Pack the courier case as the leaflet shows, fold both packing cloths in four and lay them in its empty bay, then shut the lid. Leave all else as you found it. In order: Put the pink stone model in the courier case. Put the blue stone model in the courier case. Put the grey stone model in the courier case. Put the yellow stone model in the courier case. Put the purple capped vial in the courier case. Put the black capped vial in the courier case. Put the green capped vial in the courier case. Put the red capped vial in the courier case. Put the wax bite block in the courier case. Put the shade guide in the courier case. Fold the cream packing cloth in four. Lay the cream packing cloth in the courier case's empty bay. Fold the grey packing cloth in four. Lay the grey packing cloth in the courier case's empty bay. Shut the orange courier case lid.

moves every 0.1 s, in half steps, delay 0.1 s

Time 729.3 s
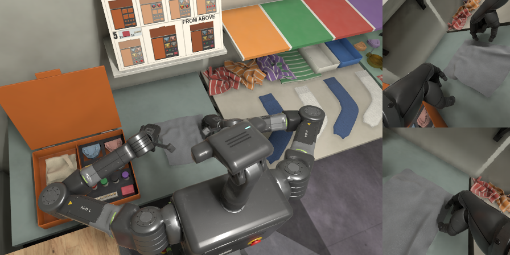C559 R534766403480598496469498595025t515519624i515574625m507543574r490540566l479540559e630715390 L480751380500600504483503401030t515485624i515422625m506457574r490460566l479461559e412719309

R500510498
R500510498
R500508500
R500508500
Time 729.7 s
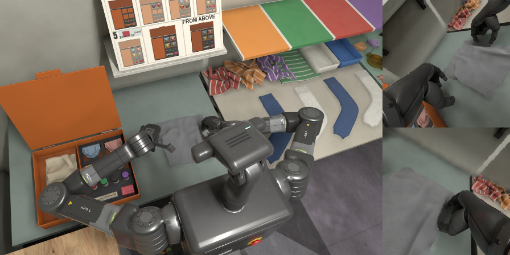C559 R534769403479598496470498595025t515519624i515574625m507543574r490540566l479540559e630716390 L480751380500600504483504401030t515485624i515422625m506457574r490460566l479461559e412719309

R500510498
R500510498
R500508498
R500504498
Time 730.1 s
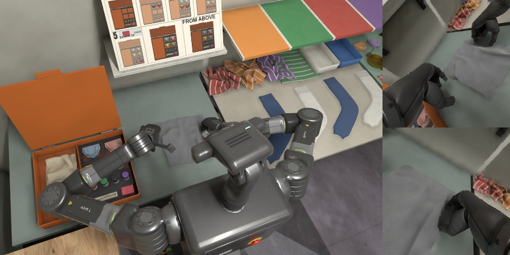C559 R534771403479598496470498595025t515519624i515574625m507543574r490540566l479540559e630717390 L480751380500600504483504401030t515485624i515422625m506457574r490460566l479461559e412719309

hold
hold
Rt500504500i500496500
hold
Rt500504500i500496500
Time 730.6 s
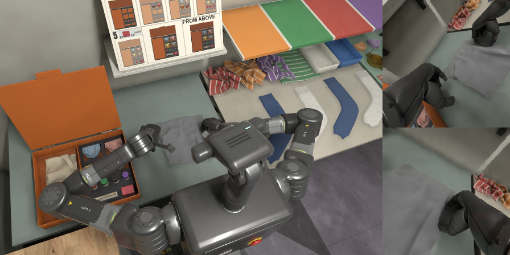C559 R534771403479598496470498595023t515520624i515573625m507543574r490540566l479540559e630718389 L480751380500600504483504401030t515485624i515422625m506457574r490460566l479461559e412719309

Rt500504500i500496500
Rt500504500i500496500
Rt500504500
Rt500501500i500499500
